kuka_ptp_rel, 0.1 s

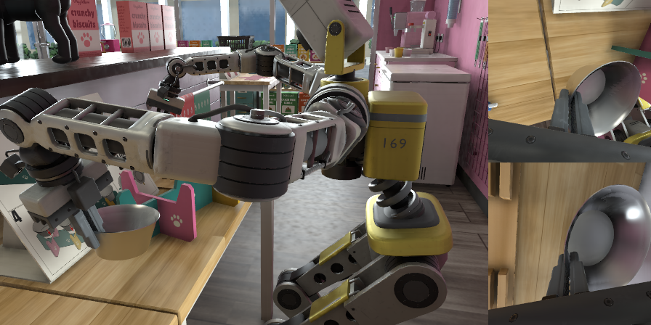R joints 109 35 -111 68 -74 65 -84, 622 -217 113, 34 16 -93, 84 39 37, 4. L joints 124 78 -118 84 -66 99 -10, 388 444 110, -9 -29 -95, -28 -91 31, 6. Torso joints 228. Base. Camera 17 911 408, 26 -92 -31, -96 -26 -2

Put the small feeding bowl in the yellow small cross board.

R: PTP_REL {A1 1.70, A2 1.81, A3 -0.03, A4 4.02, A5 -0.60, A6 0.64, A7 2.28}
R: GRIP(0.0)
L: PTP_REL {A1 0.77, A2 -0.48, A3 0.90, A4 -0.49, A5 0.26, A6 1.73, A7 0.09}
L: GRIP(0.0)
